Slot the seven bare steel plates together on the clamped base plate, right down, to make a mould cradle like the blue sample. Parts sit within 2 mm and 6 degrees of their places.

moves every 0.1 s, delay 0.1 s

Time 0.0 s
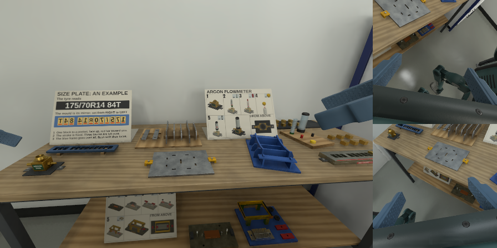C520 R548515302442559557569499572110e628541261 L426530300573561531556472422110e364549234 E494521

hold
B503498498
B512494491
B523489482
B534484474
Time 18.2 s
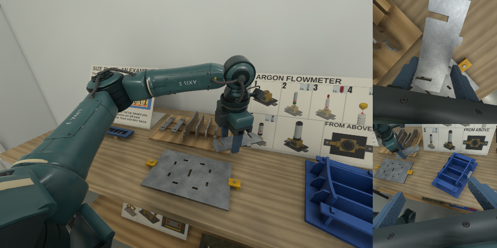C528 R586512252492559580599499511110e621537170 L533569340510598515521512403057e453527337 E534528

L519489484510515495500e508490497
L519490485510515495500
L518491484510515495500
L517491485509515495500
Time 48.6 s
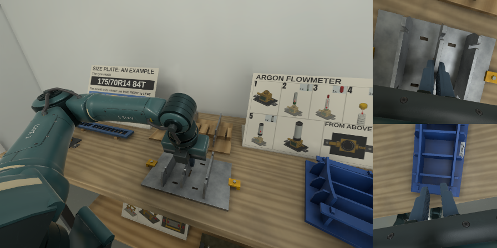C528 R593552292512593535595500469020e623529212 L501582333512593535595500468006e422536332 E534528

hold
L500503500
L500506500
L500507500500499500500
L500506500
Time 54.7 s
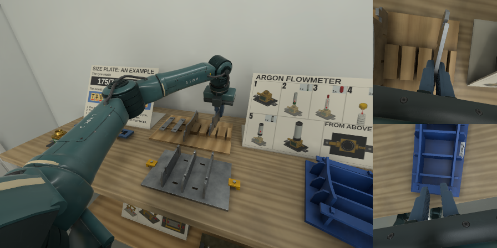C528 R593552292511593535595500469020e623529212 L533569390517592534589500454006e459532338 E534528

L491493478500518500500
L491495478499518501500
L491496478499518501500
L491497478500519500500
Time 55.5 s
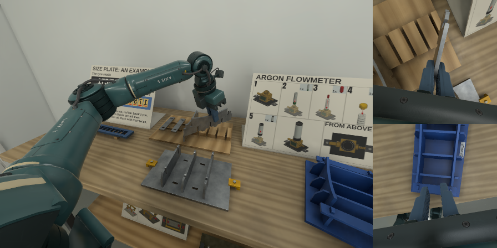C528 R593552292511593535595500469020e623529212 L525565372533592520551500414006e439534337 E534528

L490498478500518501500
L490498478500518500500e485500496
L489499478500518500500
L489499478500518501500
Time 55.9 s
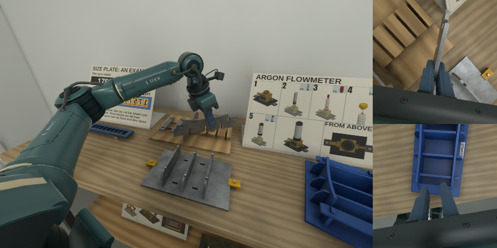C528 R593552292511593535595500469020e623529212 L520565361537592509523501403006e431535335 E534528

L490499477499518501500
L490499478499518501500
L489499478500518500500
L489500478500518500500
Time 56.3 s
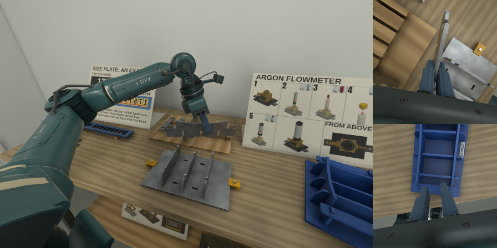C528 R593552292511593535595500469020e623529212 L515565351538592498495500400006e426537334 E534528

L489501478500518500500
L489503478500518501500
L491507483500514501500
L495511491500507500500
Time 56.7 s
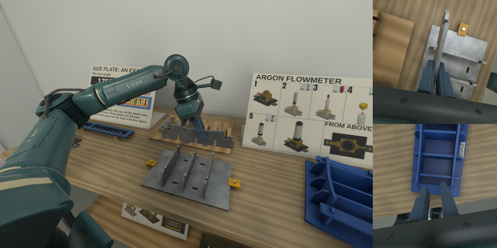C528 R593552292511593535595500469020e623529212 L511567343536593489470500405006e422539332 E534528

L498510497
L500504500
hold
hold
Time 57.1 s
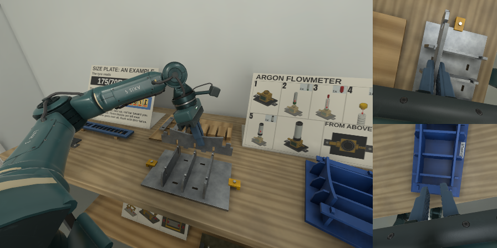C528 R593552292512593535595500469020e623529212 L511570342536592488469500405006e421540332 E534528

hold
L499503501
L499507501
L499509501
L500509500
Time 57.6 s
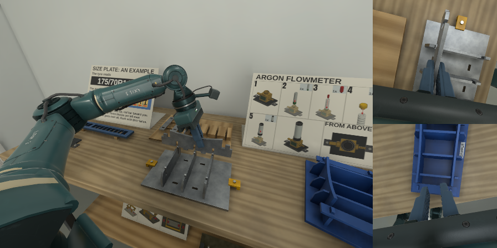C528 R593552292512593535595500469020e623529212 L511573342536592488469500405006e420541332 E534528

L500513500
L499517500500500501500
L500518500
L500516500e498503499
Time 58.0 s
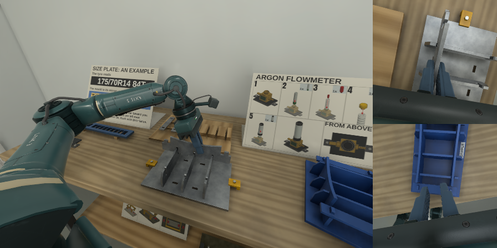C528 R593552292512593535595500469020e623529212 L510580342536593488469500405006e420543331 E534528

L500512500e498500499
L500508500
L500506500
L500506500
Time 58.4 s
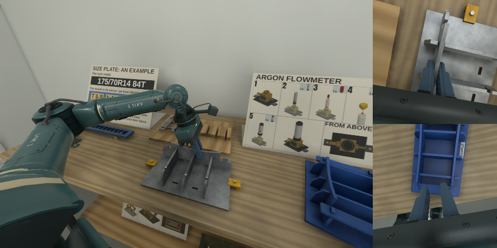C528 R593552292512593535595500469020e623529212 L511585342536593488469500405006e419544331 E534528

L500503500
hold
hold
L500503500500500501514
hold
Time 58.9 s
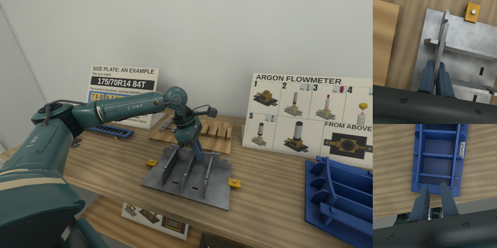C528 R593552292512593535595500469020e623529212 L511586342536592488469500405006e419545331 E534528

hold
hold
L500495500
L500487500
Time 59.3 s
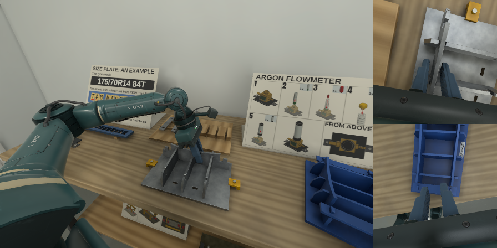C528 R593552292512593535595500469020e623529212 L510586342536593488469500405020e419545331 E534528

L500476500
L500466500
L500458504500497500500
L500454510500492500500
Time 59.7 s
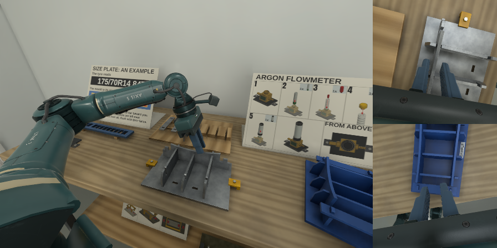C528 R593552292512593535595500469020e623529212 L511574343536593488469500405020e420542332 E534528

L499461517500488500500
L499473522500484500500
L499484526500482500500
L499490527500481500500e503491500
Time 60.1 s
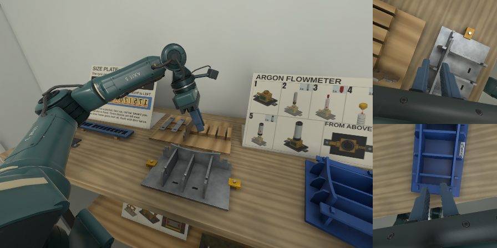C528 R593552292512593535595500469020e623529212 L510560351537593496489500401020e423537332 E534528

L499493526500481500500
L499494526500481500500
L499497526500481500500
L499498526500482500500
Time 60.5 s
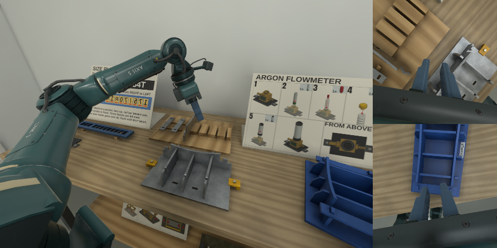C528 R593552292512593535595500469020e623529212 L510557362537593506518499402020e425534333 E534528

L499498526500482500500
L498498526500481501500
L498499526500481501500
L498499526501482500500
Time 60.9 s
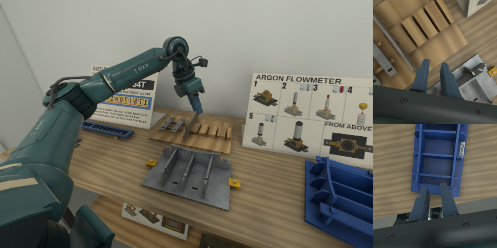C528 R593552292512593535595500469020e623529212 L509556375532593516547499412020e429532334 E534528

L498500526501481500500
L498501526500481500500
L498501526500482500500
L498502526500482500500
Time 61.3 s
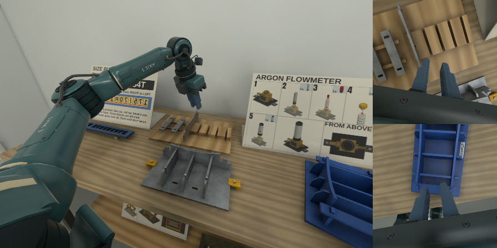C528 R593552292512593535595500469020e623529212 L508557385527593524568499426020e433531335 E534528

L498503525500481500500
L498504525501481500500
L498507525501481500500
L497511525500481500500
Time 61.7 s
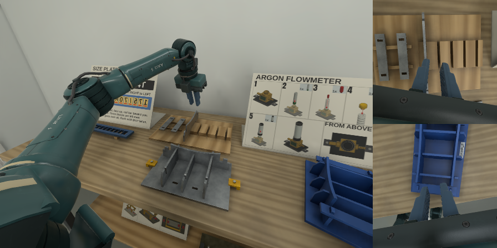C528 R593552292512593535595500469020e623529212 L507558396519593531585500448020e439530336 E534528

L498518522500484500500
L499527517500488501500
L499530510500493501500
L500524505
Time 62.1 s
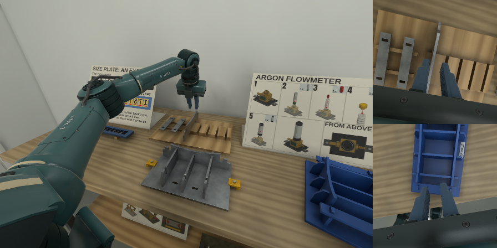C528 R593552292512593535595500469020e623529212 L506568404511594533595500468020e445532338 E534528

L499514501
hold
L500501500
hold
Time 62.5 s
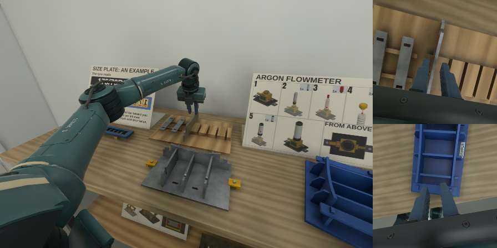C528 R593552292512593535595500469020e623529212 L506573405511594534595500469020e445535338 E534528

hold
L500509499
L501517499
L500521500
L500520500
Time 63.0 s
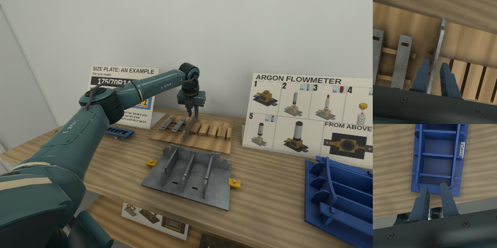C528 R593552292512593535595500469020e623529212 L506579405511594534595500468020e444538338 E534528

L500517500e496504499
L500512500
L500505500
hold
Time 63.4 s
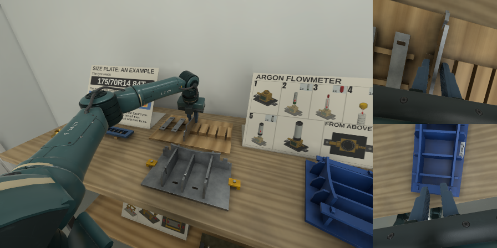C528 R593551292512593535595500469020e623529212 L506584405511594534595500468020e443539338 E534528

hold
hold
L500500500500500500480
hold
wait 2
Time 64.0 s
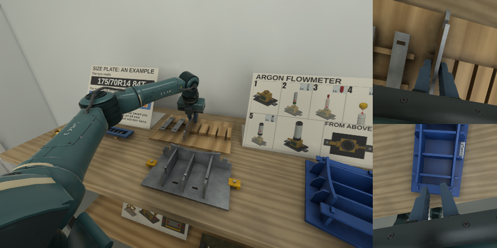C528 R593551292512593535595500469020e623529212 L506584405511594534595500468010e443539338 E534528

hold
hold
L500496500
L500488500
L500474498500501500500
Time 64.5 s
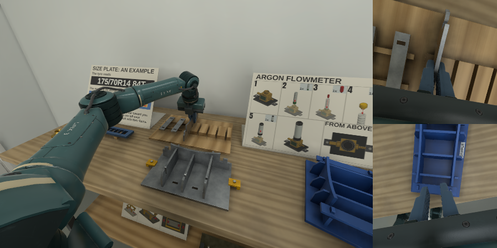C528 R593552292512593535595500469020e623529212 L506584405511594534595500468006e443539338 E534528

L500462495501502500500
L500460487500506500500
L500469475500513500500
L499479466500517500500
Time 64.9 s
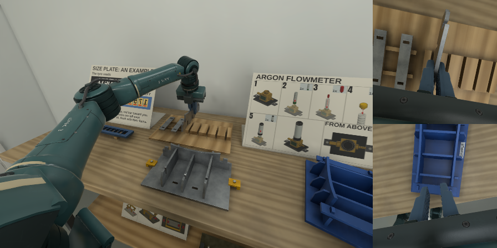C528 R593552292511593535595500469020e623529212 L506568399514593533591501459006e440533337 E534528

L498488464500518500500
L499492464499519500500
L499495464499519500500
L499496464499519500500
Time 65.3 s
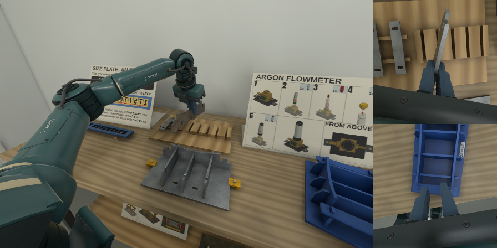C528 R593551292511593535595500469020e623529212 L506565386522593528578501438006e432534335 E534528

L499497463500519500500
L499497463500519500500
L499498463499519500500
L499499464499519501500e486501494
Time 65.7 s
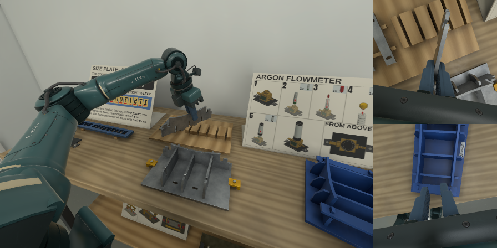C528 R593551292511593535595500469020e623529212 L505563370529593522558501418006e424535332 E534528

L499499464500519501500e488498494
L498498464500519500500
L498498463499518500500
L498499463499518501500
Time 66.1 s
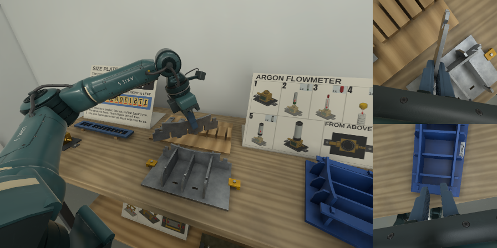C528 R593552292511593535595500469020e623529212 L505563354534593512532501405006e418535330 E534528

L498500464500519501500
L498500464500519500500
L498500464499519500500
L498500464499519500500
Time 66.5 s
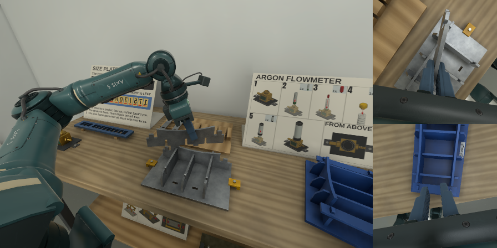C528 R593552292512593535595500469020e623529212 L504564337536593501501500400006e414537328 E534528

L497501464500518501500
L497504464500518501500
L497507466500517500500
L498511475499513500500
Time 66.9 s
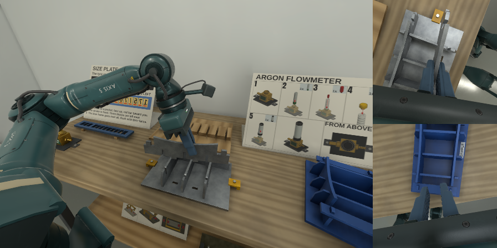C528 R593552292511593535595500469020e623529212 L503566321535593491474501403006e413538327 E534528

L499513488
L500511498500502501500
hold
L500500500
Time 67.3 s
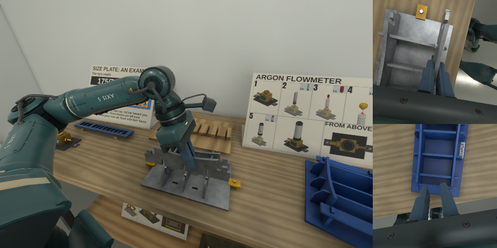C528 R593552292512593535595500469020e623529212 L503570318534593489468500405006e412539327 E534528

hold
hold
L500502500
L501505501500499500500
L501507501
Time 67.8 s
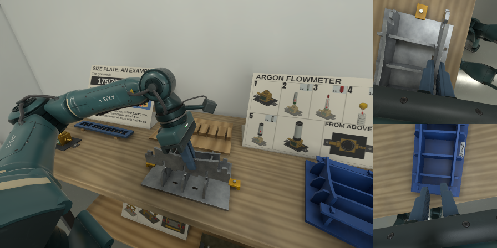C528 R593552292512593535595500469020e623529212 L503571318534593489468500405006e412540327 E534528

L500508500e497498498
L499513500e497502498
L499517500e496504498
L500518500
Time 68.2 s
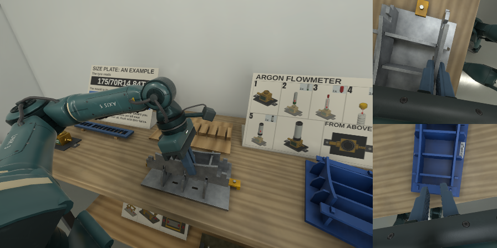C528 R593552292512593535595500469020e623529212 L503577319534593489469500405006e411540327 E534528

L500516500
L500512500
L500509500
L500506501
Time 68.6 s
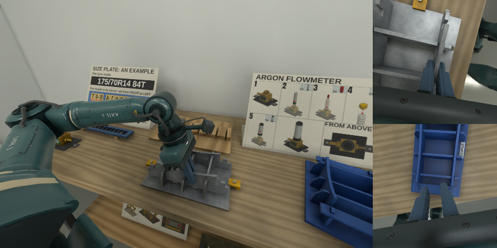C528 R593552292512593535595500469020e623529212 L503584318534593489469500405006e410543326 E534528

L500506501
hold
L500501501
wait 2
L500503501500500500532
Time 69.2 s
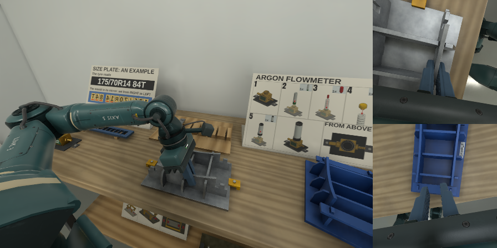C528 R593552292512593535595500469020e623529212 L503586318534593489469500405006e410543326 E534528

hold
hold
L500500499
hold
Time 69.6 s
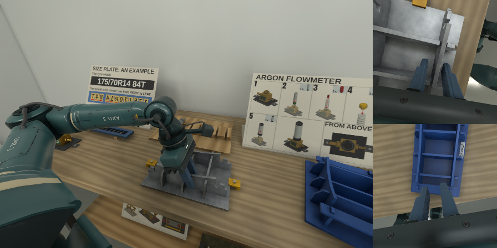C528 R593552292512593535595500469020e623529212 L503586319534593489469500405029e410544326 E534528

hold
L500496500
L500488500
L500477501
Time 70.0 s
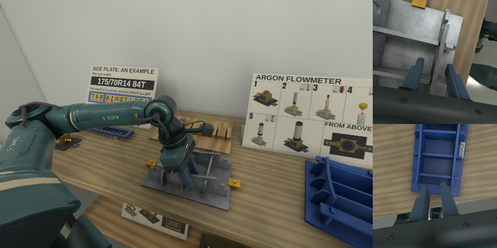C528 R593552292512593535595500469020e623529212 L503585318534593489469500405038e410543326 E534528

L500467501500499500500
L499465508500495500500
L497469521500489500500
L496477531500484500500
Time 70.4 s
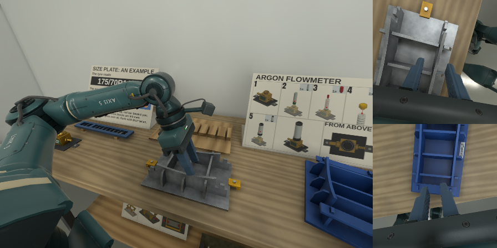C528 R593552292512593535595500469020e623529212 L503571321535593491474500403038e411540327 E534528

L495486534500483500500
L495492535501482500500
L495495535501482500500
L495497535500482500500
